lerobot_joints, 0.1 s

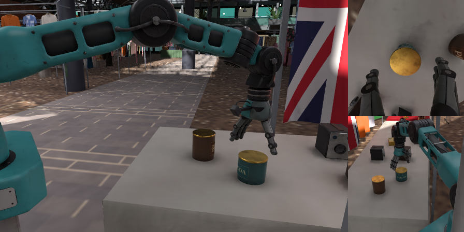R joints 16 69 44 0 67 -106, 660 -189 112, 0 0 -100, 0 100 0, 106, tips 0 -64 122, 19 63 123, 0 63 123, -19 63 123. Camera 105 -600 374, 54 79 -27, 83 -56 0
{"j1.pos": 16.5, "j2.pos": 68.8, "j3.pos": 43.9, "j4.pos": -0.1, "j5.pos": 67.5, "j6.pos": -106.5, "grip.pos": 100, "thumb_x.pos": 0.0, "thumb_y.pos": -63.9, "thumb_z.pos": 121.8, "index_x.pos": 19.3, "index_y.pos": 63.0, "index_z.pos": 123.2, "middle_x.pos": 0.0, "middle_y.pos": 62.6, "middle_z.pos": 123.3, "ring_x.pos": -19.3, "ring_y.pos": 62.9, "ring_z.pos": 123.4}

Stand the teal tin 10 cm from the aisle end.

{"j1.pos": 16.6, "j2.pos": 69.5, "j3.pos": 44.0, "j4.pos": 0.0, "j5.pos": 66.5, "j6.pos": -106.6, "grip.pos": 100, "thumb_x.pos": 0.0, "thumb_y.pos": -63.8, "thumb_z.pos": 121.9, "index_x.pos": 19.3, "index_y.pos": 63.1, "index_z.pos": 123.3, "middle_x.pos": 0.0, "middle_y.pos": 62.4, "middle_z.pos": 123.5, "ring_x.pos": -19.3, "ring_y.pos": 62.8, "ring_z.pos": 123.4}
